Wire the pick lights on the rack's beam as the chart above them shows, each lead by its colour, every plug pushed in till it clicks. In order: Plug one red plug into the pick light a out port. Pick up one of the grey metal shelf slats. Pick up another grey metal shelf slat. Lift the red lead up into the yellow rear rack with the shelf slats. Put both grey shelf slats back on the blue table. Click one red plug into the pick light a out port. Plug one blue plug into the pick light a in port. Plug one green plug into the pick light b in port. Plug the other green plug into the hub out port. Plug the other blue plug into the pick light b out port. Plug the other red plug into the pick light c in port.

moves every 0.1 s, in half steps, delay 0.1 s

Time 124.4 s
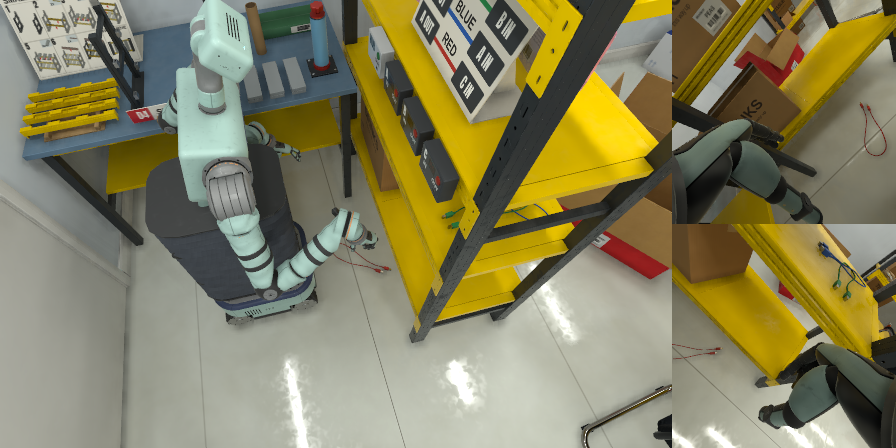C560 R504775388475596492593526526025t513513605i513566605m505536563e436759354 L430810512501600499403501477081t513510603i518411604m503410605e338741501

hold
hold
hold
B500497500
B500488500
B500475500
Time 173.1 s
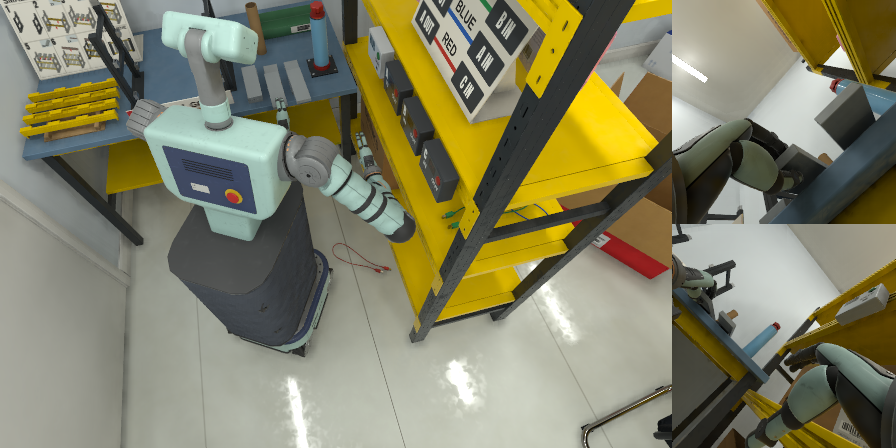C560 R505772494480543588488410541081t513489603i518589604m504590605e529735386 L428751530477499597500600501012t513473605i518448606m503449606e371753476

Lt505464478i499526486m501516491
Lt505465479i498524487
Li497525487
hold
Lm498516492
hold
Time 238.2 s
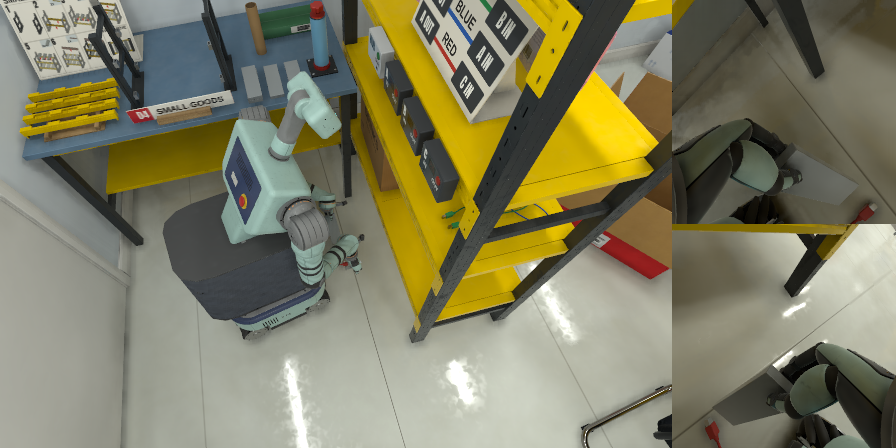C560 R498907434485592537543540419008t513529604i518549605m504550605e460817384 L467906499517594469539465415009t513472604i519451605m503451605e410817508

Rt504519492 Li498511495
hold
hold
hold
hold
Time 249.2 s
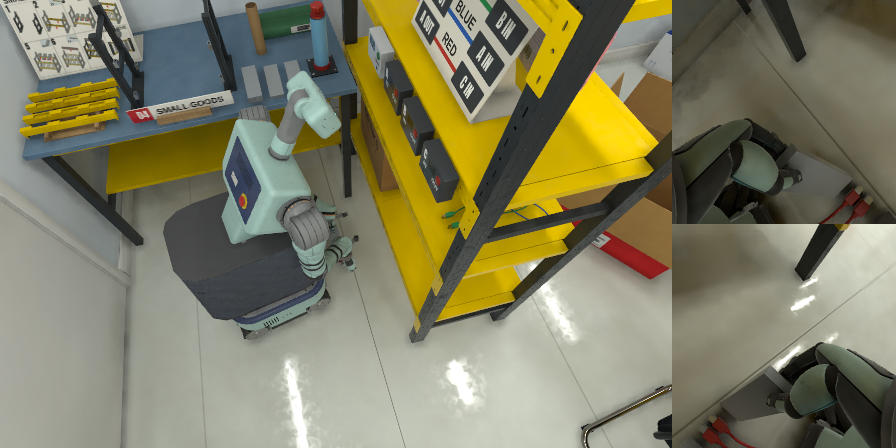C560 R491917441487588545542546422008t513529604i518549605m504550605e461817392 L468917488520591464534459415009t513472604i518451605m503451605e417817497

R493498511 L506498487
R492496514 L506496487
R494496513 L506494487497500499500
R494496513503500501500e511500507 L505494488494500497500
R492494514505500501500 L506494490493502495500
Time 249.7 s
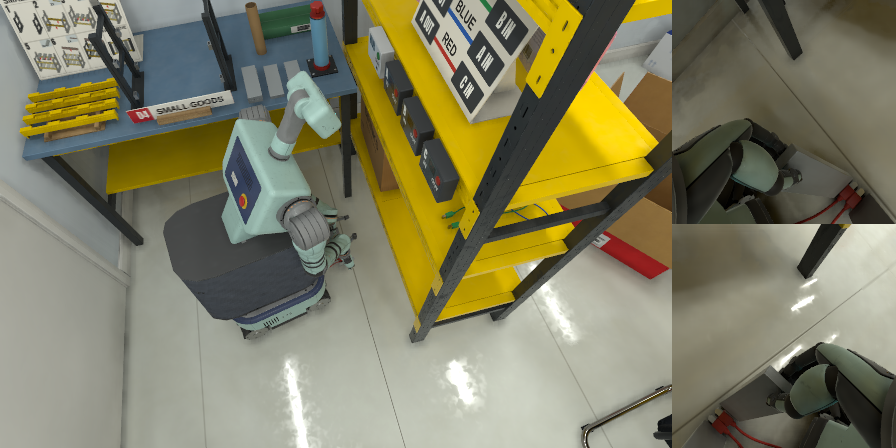C560 R489918445487589545542546422008t513529604i518549605m504550605e462817395 L470917484520591463534458416009t513472604i518451605m503451605e420817495

R493492511505500501500 L506494490491502496500
R493492511506500503500 L504494491491500496500
R495494512507500505500e508502498 L504494491491500496500
R496494509506498503500 L504494491491500496500
R495494507508498502500 L502494492494500497500
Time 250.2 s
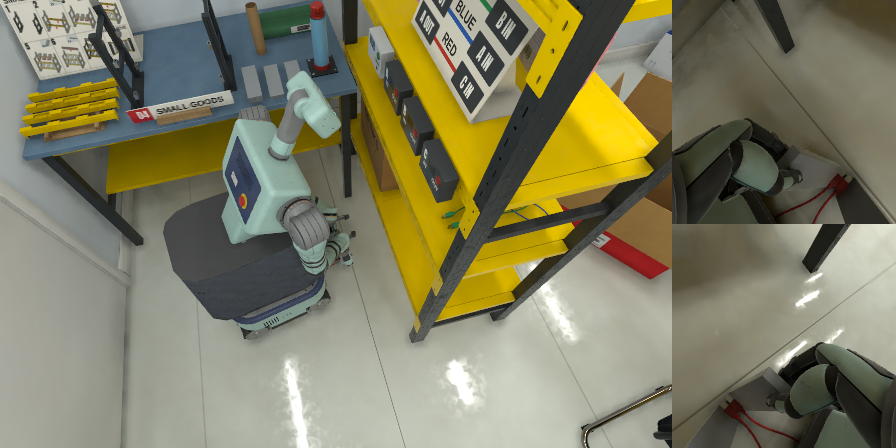C560 R487917448485586549541551424009t513528604i518549605m504550605e463817395 L472916481523587456532451419009t514473604i518451605m503451605e418817495

R497494506508500502500 L501494495494500497500
R499494505506500503500 L501496495t501480492i499510497
hold
hold
hold
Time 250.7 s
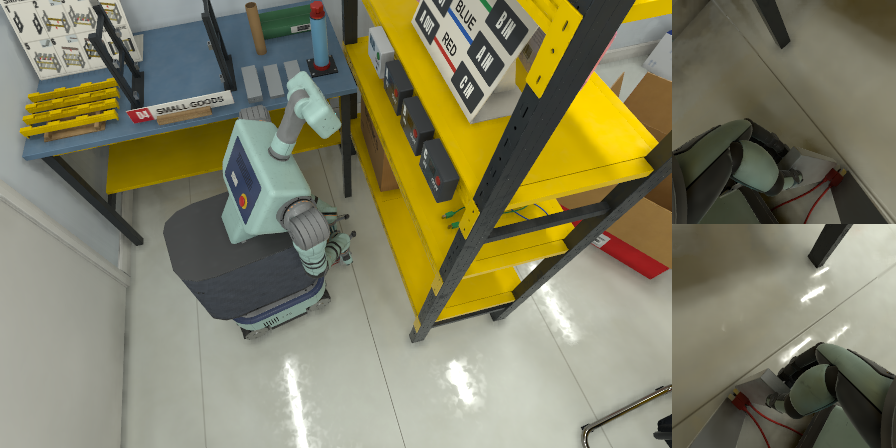C560 R487917450483583553540554426010t513528605i518549605m504551605e462817394 L472916480524585453531447421010t514473604i518451605m503451605e418817495

hold
R497496502 L501496497496500498500
R496496505504500500500 L501496495495500496500
R494496506507500500500 L499494491495500496500
R492494507508500502500 L500494488495500496500
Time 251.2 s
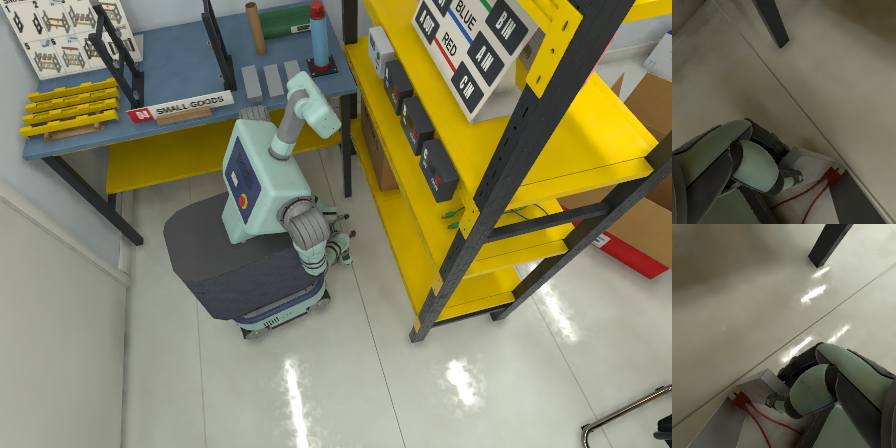C560 R486917450483583553541555427010t513528605i518549605m504551605e462817394 L473916479525584452530446421010t514473604i518451605m503451605e417817495

R494494506 L501496490495500496500
R496496505505500501500 L500496493495500496500
Lt500479492i500512496m501508497
R497496502
hold
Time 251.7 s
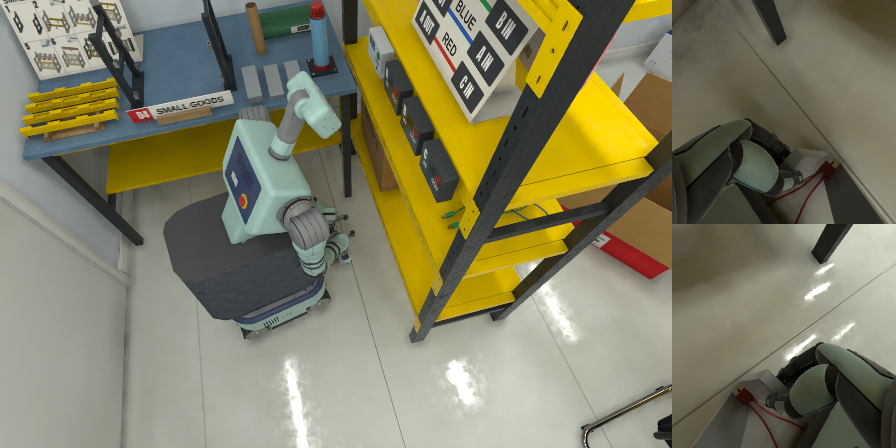C560 R485916452483581556540557429011t513527605i518550605m504551605e461817393 L473916477527583450529444422011t514474604i518450606m503450605e416817494

hold
hold
hold
hold
hold
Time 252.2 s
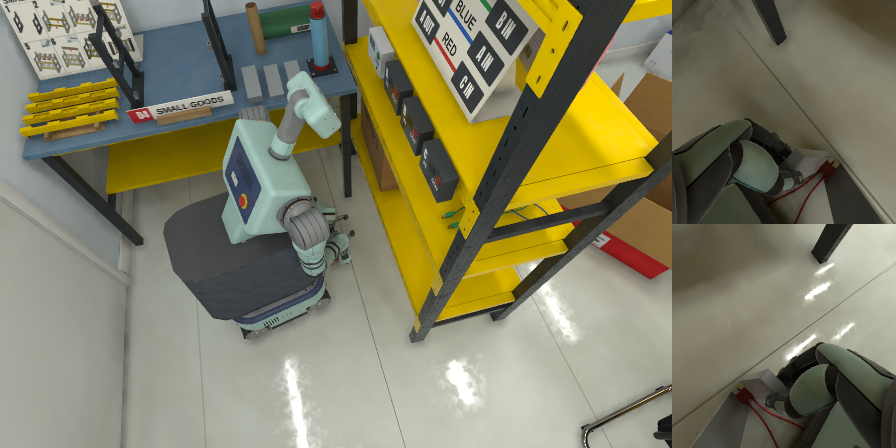C560 R485916452483581556540557429011t513527605i518550605m504551605e461817393 L473916477527583450529444422011t514474605i519450606m504450605e416817494

hold
R498494501 L501494497
R497492499 L501492497
R497492499504498500500e504500491 L499490498
R497490499 L496488498498500497500
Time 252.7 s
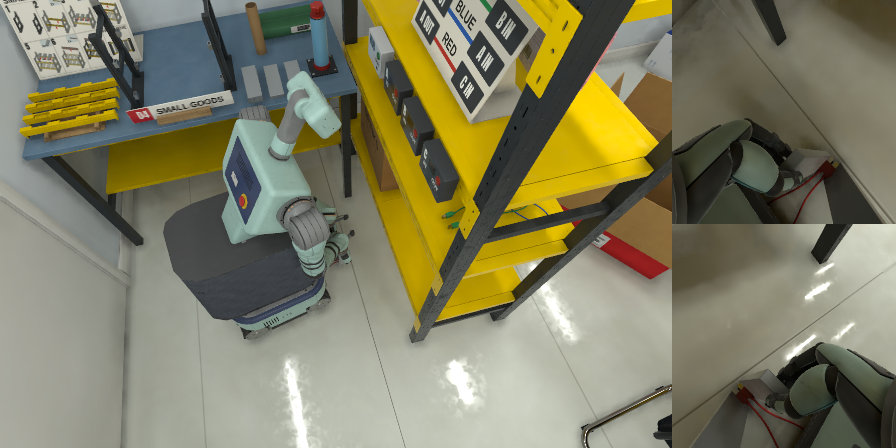C560 R485916452483581556540557429011t513527605i518550605m504552605e461817393 L473915477527583450529444423011t514474605i519450606m504450605e416817494

R496486498503500498500e507502484 L495486496
R494486497505500497500 L495486496499500494500
R492486498507500496500 L495488496500500493500
R492486498506500494500 L493488495500500493500
R492490498506500494500e499500487 L493488495499500491500
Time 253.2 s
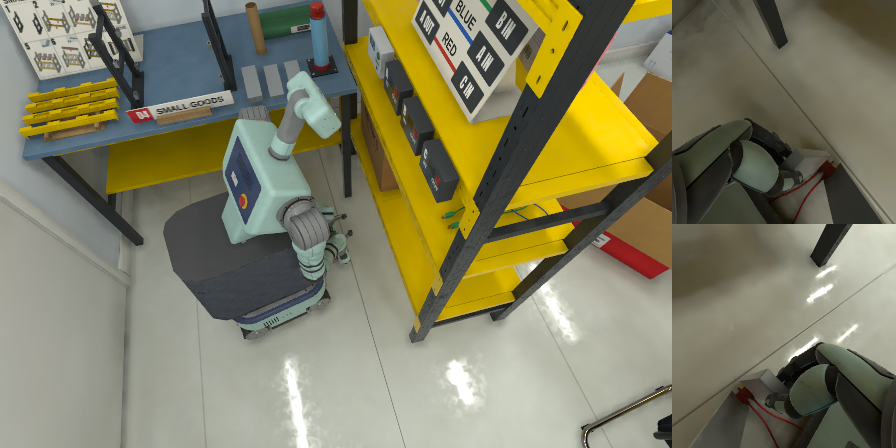C560 R484913451486581557543557430011t514527605i518550605m504552605e460817389 L472913476529582452528444422011t514474605i519450606m504450605e411817494

R492492498506500494500 L493490495501502490500
R493492500506500494500e503500489 L493492495500502493500e488500507
R495494499 L495494496499500494500
R497496499504500500500 Le498502508
hold
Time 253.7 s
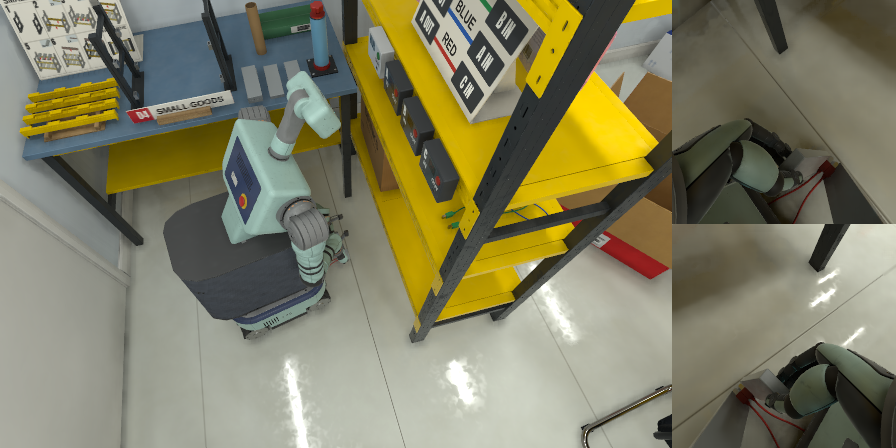C560 R482912450490580559546556431011t514527605i518550605m504552605e460817385 L470911476534582454524445420011t514474605i519450606m504450605e407817494

hold
L499496498
hold
hold
hold
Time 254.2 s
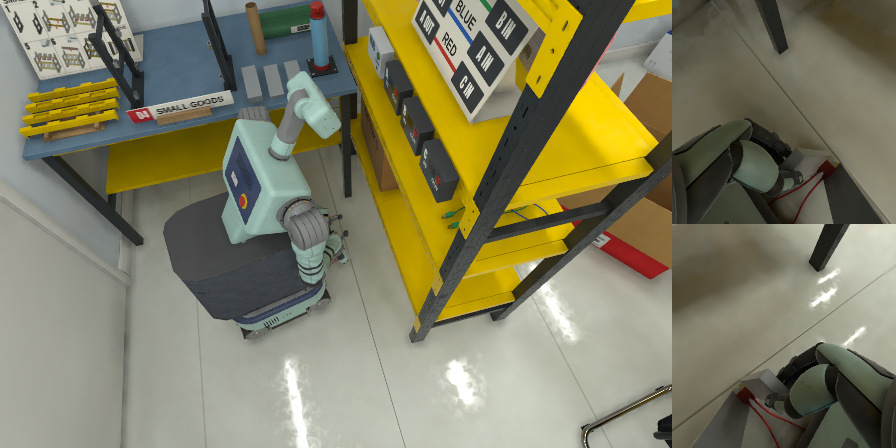C560 R482912450491580559546556431011t514527605i518550605m504552605e459817385 L470911476534582454524445420011t513474604i519450606m504450605e407817495

Rt501521491i499489496m501492497
hold
Le505500509
Le508500518
hold
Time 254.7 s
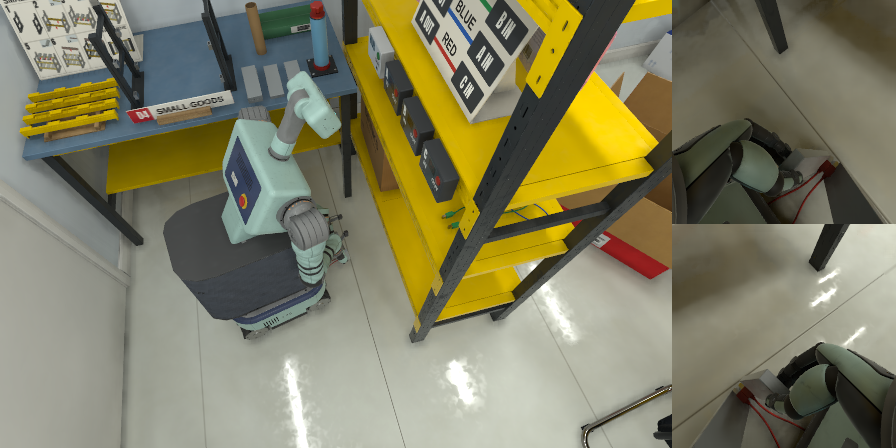C560 R482912450491580560546557431011t513527604i517550605m505552605e459817385 L470911476534582454524445420011t513474604i519450606m504450605e407817496

hold
hold
Re511502498
Re521502497
hold
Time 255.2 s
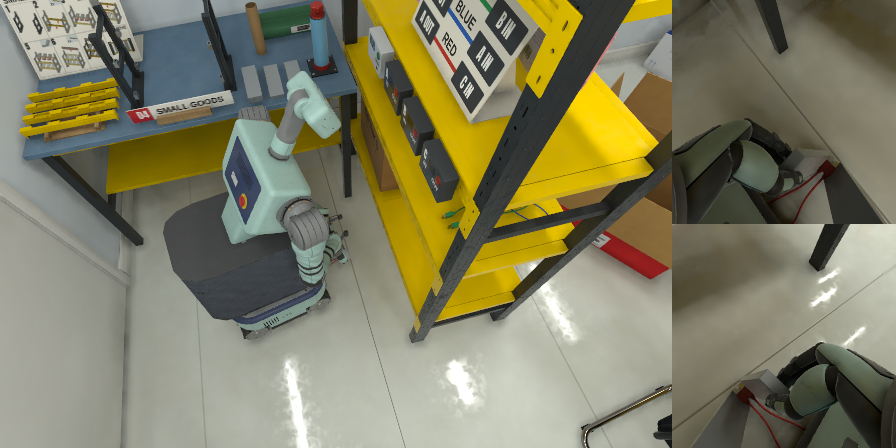C560 R482912451491580559546556431011t513527604i517550605m505552605e460817385 L470911476534582454524444420012t513474604i519450606m504449606e408817497

hold
hold
B498500500
B488500500
B473500500
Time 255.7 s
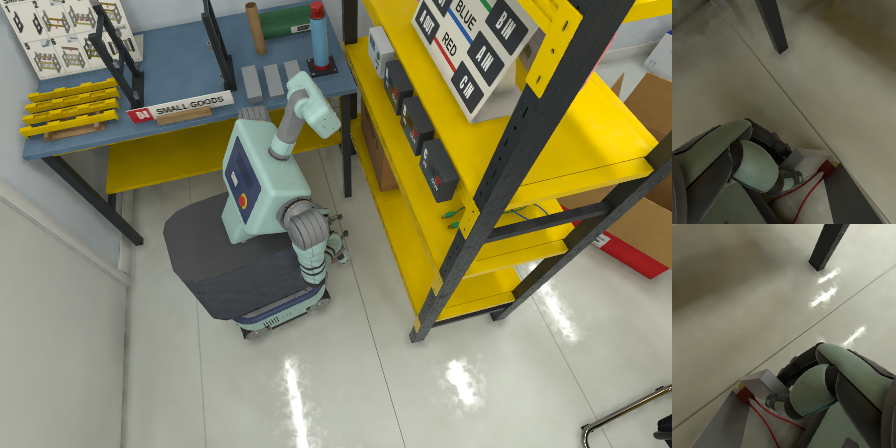C560 R482912450490580559546557431011t513527604i517550605m505552605e461817385 L470911476534582453524444420012t513474604i519450606m504449606e407817497

B459500500
B450500500
B446500500
B448500500
B456500500
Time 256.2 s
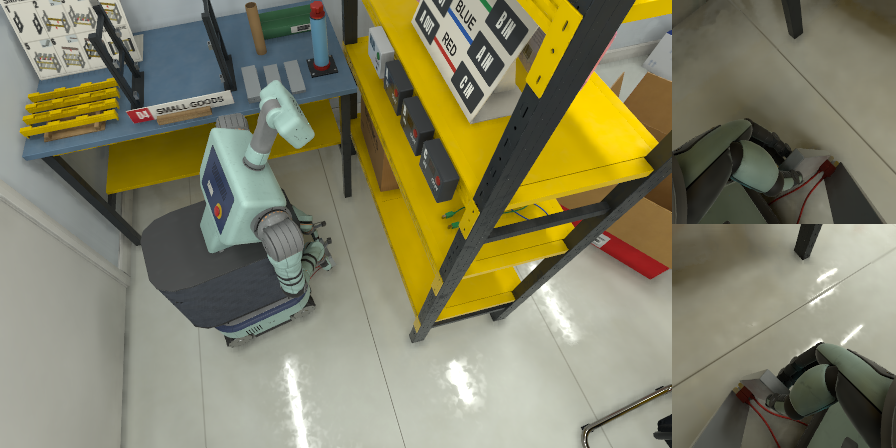C560 R461911440491580560546557431011t513527604i517550605m505552605e441817374 L449911466535582454524444420012t513474604i519450606m504449606e387817487

Lt501479492i498513495 B468500500
B483500500
hold
hold
hold
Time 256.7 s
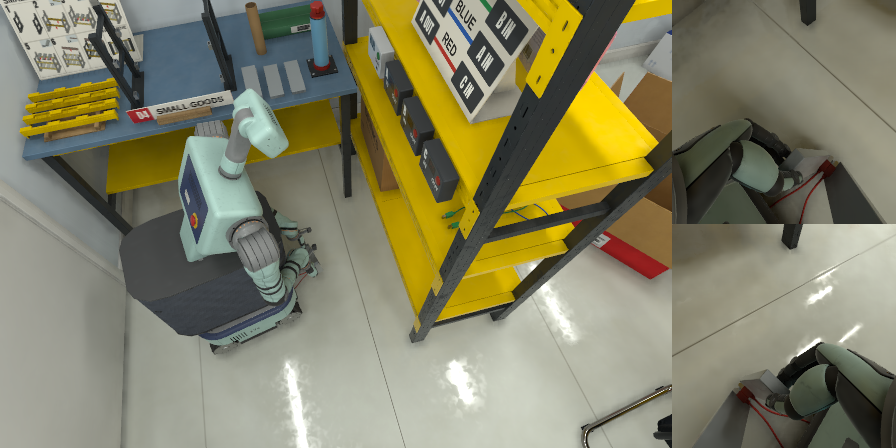C560 R448912434491580560546557432011t513527604i517550605m505552605e428817369 L436911459535581453524444420012t513474604i518450606m503449606e374817481

hold
R500496500502500499500 L500496500499500498500
R500496500 L500496500
hold
hold
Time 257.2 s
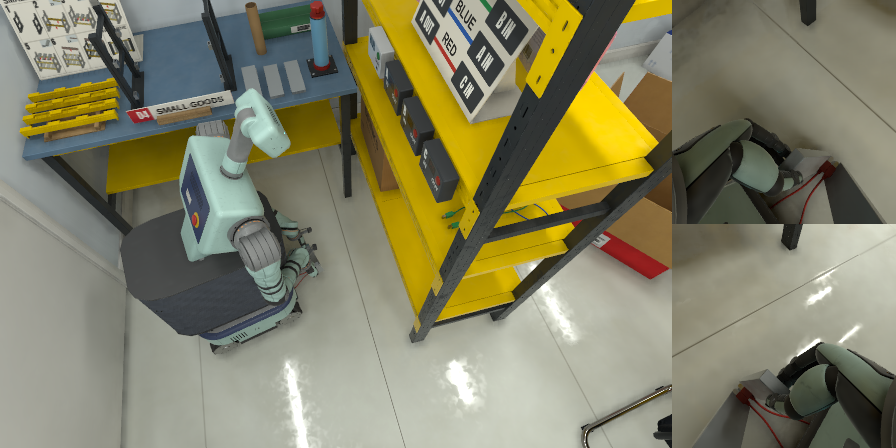C560 R449912434491580559546556431011t513527604i517550605m505552605e428817369 L436911460535582454524445420011t513474604i518450606m503450606e374817481

hold
hold
hold
hold
hold
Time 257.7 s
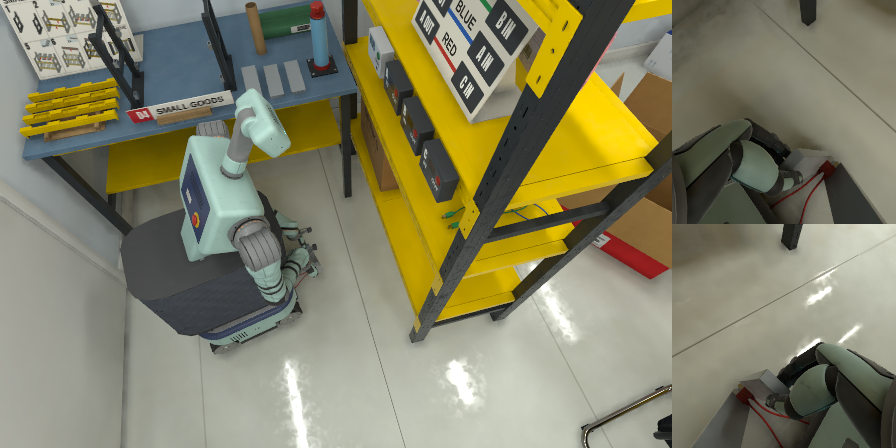C560 R449912434491580559546556431011t513527604i517550605m505552605e428817368 L436911460535582454524445420011t513474604i518450606m503450606e374817481

hold
hold
hold
hold
hold
hold
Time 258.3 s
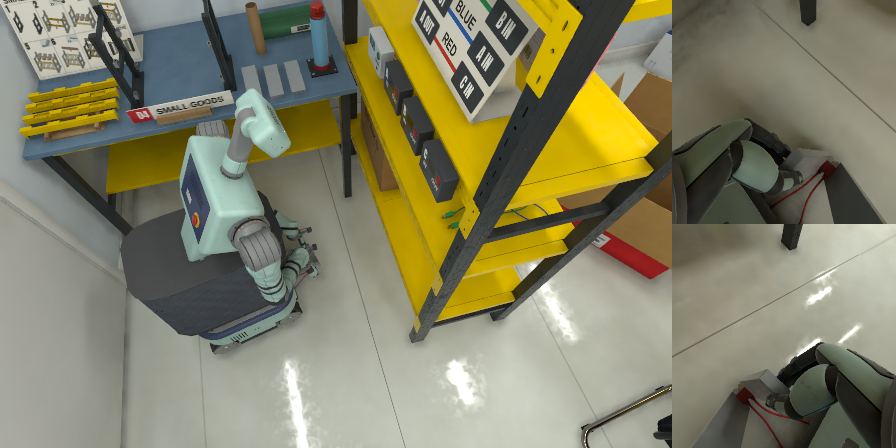C560 R449912434491580559546556431011t513527604i517550605m505552605e428817368 L436911460535582454524445420011t513474604i518450606m503450606e374817481

hold
hold
hold
hold
hold
hold
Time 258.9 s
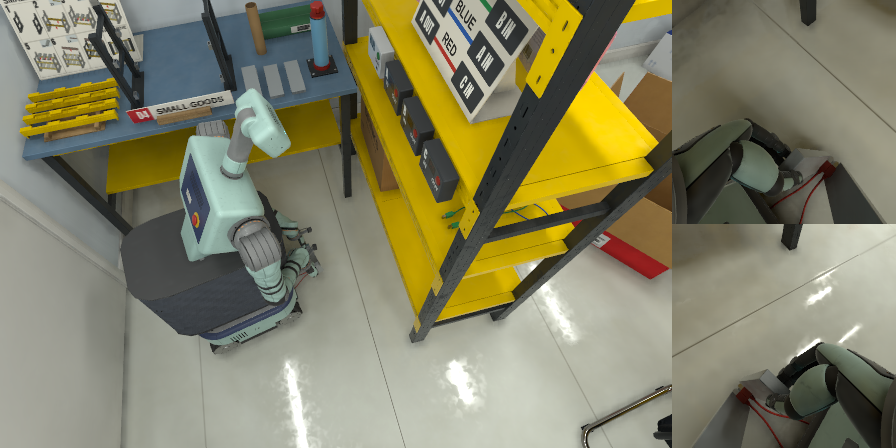C560 R449912434491580559546556431011t513527604i517550605m505552605e428817368 L436911460535582454524445420011t513474604i518450606m503450606e374817481

hold
hold
hold
hold
Rt502521492i500490497m499491496
hold
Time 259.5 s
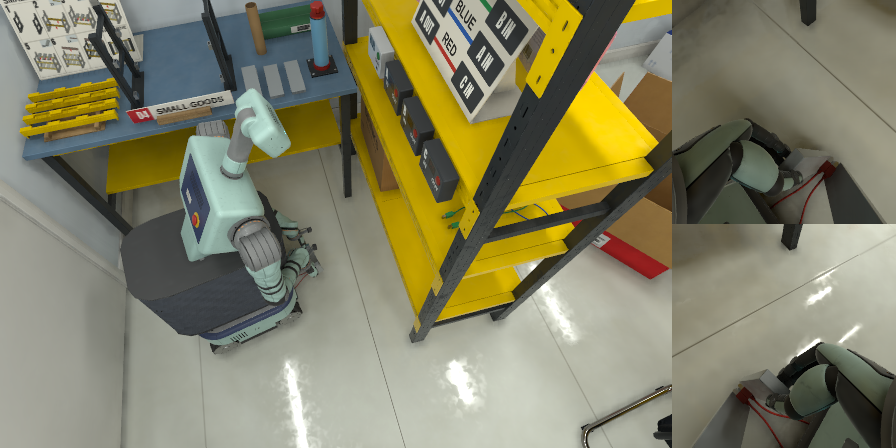C560 R449912434491580559546556431011t513527604i517550605m505552605e428817368 L436911460535582454524445420011t513474604i518450606m503450606e374817481

R503496501 L503494501501500497500
R506494503505500497500 L506492503501500495500
R510490506506500494500 L511492503500500493500
R511488507507500492500 L514490504501500490500
R512490509507500489500 L515488505504502486500
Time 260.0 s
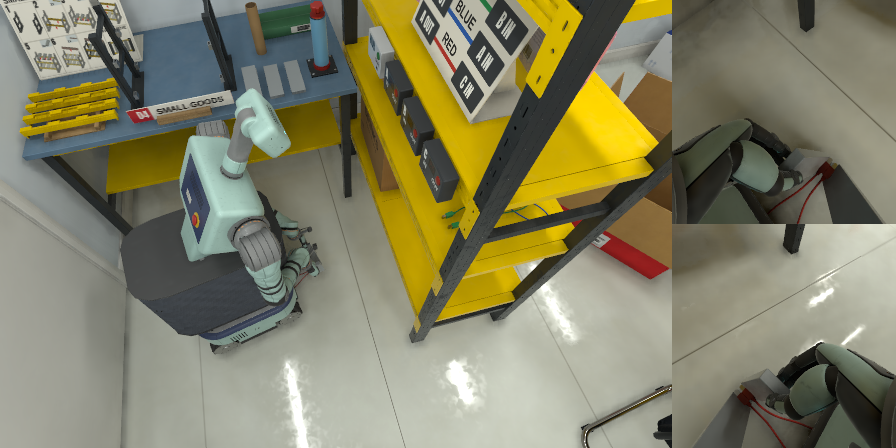C560 R451911435494579561548556432011t513527604i518551605m504552605e428817368 L438910460537581455522446419011t513474604i518450606m503450606e374817481

R512490509507498489500 L513486506504502486500
R514486508507498489500 L514486504504500486500
R513486506507500489500i499488496 L514486504504500486500
R513486506507500489500 L513486506504500486500
R513486506509500488500 L513486506504500486500
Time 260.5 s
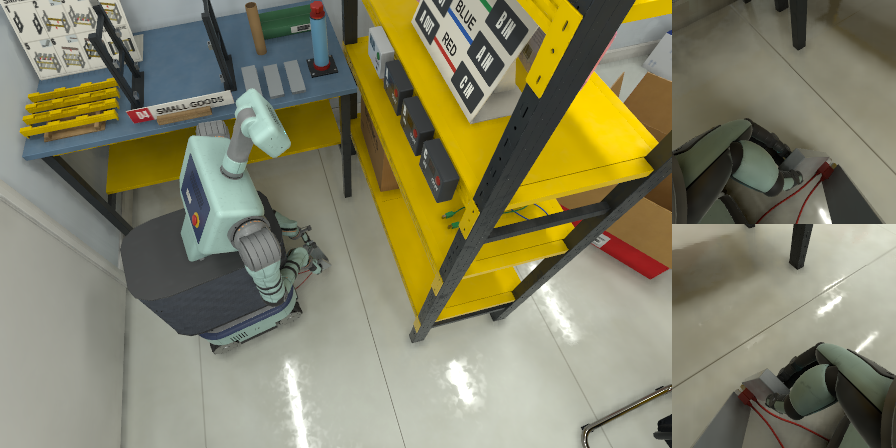C560 R455908437502576564554553435011t513527604i517551605m504552605e427817368 L443908462546579460516448416011t513474604i518450606m503450606e372817480

R511486507509500488500 L512486505504500486500
R511486507507500489500 L511486503505500488500
R510486506507500489500 L511486503505502488500e500500507
R507486505509498488500 L509486504504502486500
R508486507509498488500e507500496 L509486504504500486500e500500512
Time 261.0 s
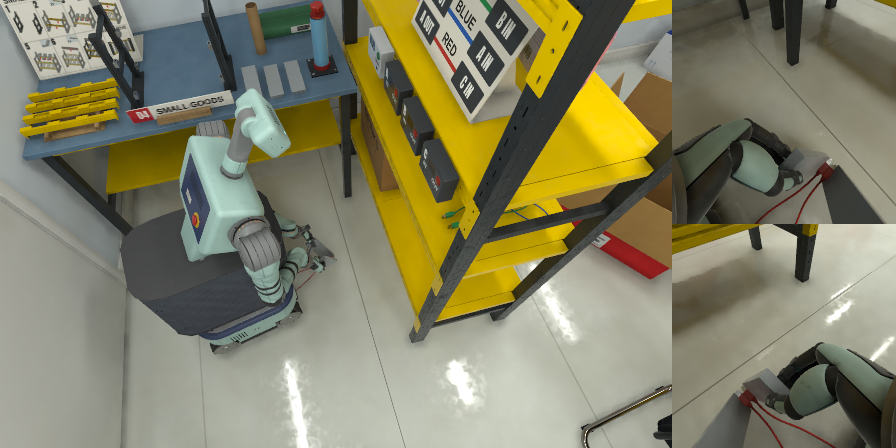C560 R459905439511572569560550438011t514527604i517551605m504552605e425817368 L446905464555575464510451413011t513474604i518450606m503450606e371817480

R508484507507500489500 L509484504504500486500
R509484504508500491500e513500495 L509484504504502486500
R507484505510498489500 L509484504504502486500
R507484505509498488500 L508484502504500486500
R507486505507500489500t500521492 L506486503504500486500
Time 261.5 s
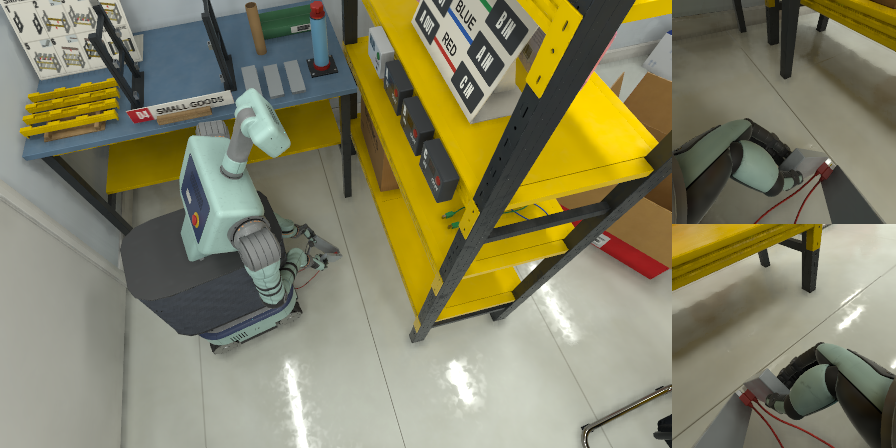C560 R462901441519566573566546441011t514527604i517551605m504552605e427817366 L450901466563570468504455411011t513474604i518450606m503449606e369817481

R507484505507500489500 L506484503504502486500
R507482505507498489500 L508484502504502486500e500502507
R507482505509498488500 L508484502505500485500
R508482507509498488500 L509484504506500487500e504502511
R509484504507498489500 L509482504505502488500
